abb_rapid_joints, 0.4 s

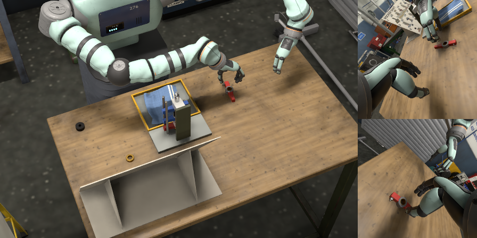R joints 93 -3 -67 69 86 -69 33, 397 279 73, 1 -1 -100, 24 97 -1, 40, tips 13 13 104, 18 65 106, 4 66 105. L joints 67 110 -77 98 158 -57 -51, 432 461 103, 0 0 -100, -64 77 0, 40, tips 13 -13 104, 18 -65 105, 3 -66 105. Torso joints 221. Base. Camera 1533 -394 1549, -56 24 -79, 40 92 -1
T_ROB_R: MoveAbsJ [93.4,-2.8,-67.0,69.4,86.2,-68.8,33.2], vmax, fine, tool0;
T_ROB_R: g_MoveTo 40.4;
T_ROB_R: Set_thumb [12.6,12.6,104.4];
T_ROB_R: Set_index [17.5,65.4,105.7];
T_ROB_R: Set_middle [3.8,65.8,105.1];
T_ROB_L: MoveAbsJ [67.2,110.1,-76.7,98.4,157.6,-57.5,-50.9], vmax, fine, tool0;
T_ROB_L: g_MoveTo 40.4;
T_ROB_L: Set_thumb [12.7,-12.6,104.5];
T_ROB_L: Set_index [18.1,-65.4,105.3];
T_ROB_L: Set_middle [3.3,-65.8,105.3];
Set_torso [221.0];
Set_base [0.0,0.0,0.0];

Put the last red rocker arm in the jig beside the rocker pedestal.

T_ROB_R: MoveAbsJ [93.3,-3.1,-67.9,67.5,87.8,-66.0,29.0], vmax, fine, tool0;
T_ROB_R: g_MoveTo 40.7;
T_ROB_R: Set_thumb [12.7,12.1,104.4];
T_ROB_R: Set_middle [3.8,65.7,105.1];
T_ROB_L: MoveAbsJ [67.2,110.1,-76.7,98.3,157.7,-57.5,-50.9], vmax, fine, tool0;
T_ROB_L: g_MoveTo 40.3;
T_ROB_L: Set_thumb [12.7,-11.9,104.5];
T_ROB_L: Set_index [18.0,-65.3,105.2];
T_ROB_L: Set_middle [3.3,-65.9,105.3];
Set_base [0.1,-0.2,0.0];
